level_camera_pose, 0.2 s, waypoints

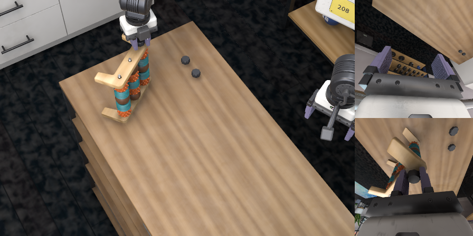R -109 1297 1087, 0 100 0, 91 0 42, 28. L 361 1131 706, 0 100 0, -81 0 58, 94. Camera 1516, 0 85 53, 100 0 0
R473824522500600500591500542028 L590783427500600500419500558094

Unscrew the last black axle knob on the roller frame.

R473824522500600500560500580017
